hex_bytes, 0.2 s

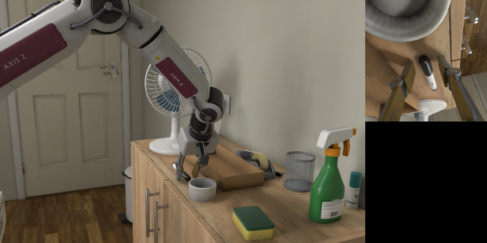R 19 383 969, -18 85 50, -94 0 -34, 42. Camera 409, 0 22 97, 100 -1 0

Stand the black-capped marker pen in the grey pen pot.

800800800800800800FD0
